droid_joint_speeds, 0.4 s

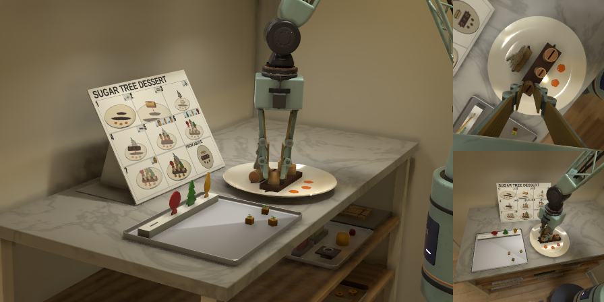R joints -7 23 131 0 26 95, 565 64 65, 0 0 -100, -100 -4 0, 29. Torso joints 19. Base. Camera 583 1933 608, 6 -96 -26, -100 -7 4

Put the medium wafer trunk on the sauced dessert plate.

[0.00, 0.00, 0.00, 0.00, 0.00, 0.00, 0.75, 0.000, 0.000, 0.000, 0.000]
